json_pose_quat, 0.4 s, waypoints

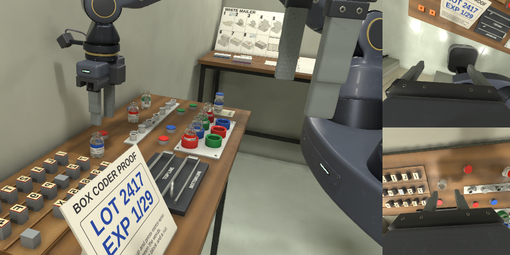R 617 -52 91, 1 -1 -100, -24 -97 0, 42. L 329 293 282, 0 0 -100, 0 -100 0, 110. Camera 425 597 353, 0 -92 -38, -100 -4 9
{"right": {"position": [0.617, -0.052, 0.091], "rotation": [0.003, 0.993, -0.120, 0.004], "gripper": 0.042}, "left": {"position": [0.329, 0.293, 0.282], "rotation": [0.000, -1.000, 0.000, 0.001], "gripper": 0.110}}

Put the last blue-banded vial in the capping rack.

{"right": {"position": [0.628, -0.042, 0.054], "rotation": [0.002, 0.993, -0.120, -0.001]}}
